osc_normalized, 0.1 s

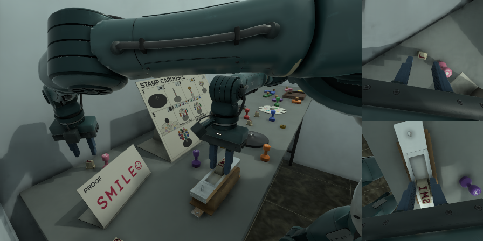R 280 172 73, 0 1 -100, 97 23 0, 30. L 604 437 71, 22 -13 -97, -48 -88 1, 40. Base. Camera 14 505 374, 74 -57 -37, -62 -79 -2

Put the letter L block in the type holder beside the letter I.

[0.000, 0.000, 0.000, 0.000, 0.000, 0.000, 0.46, 0.028, -0.008, -0.063, 0.000, 0.000, 0.000, 0.42, 0.000, 0.000, 0.000]
